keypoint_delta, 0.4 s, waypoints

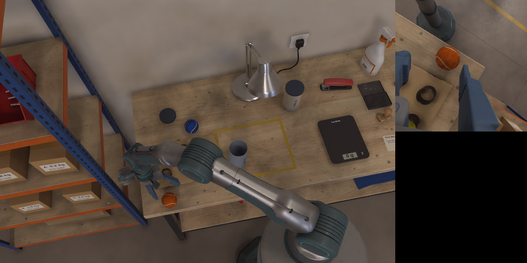R -297 1441 456, 14 94 -31, -91 0 -42, 90. Camera 1531, -8 89 46, 100 9 0

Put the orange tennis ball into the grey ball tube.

R508557481500501503501501502
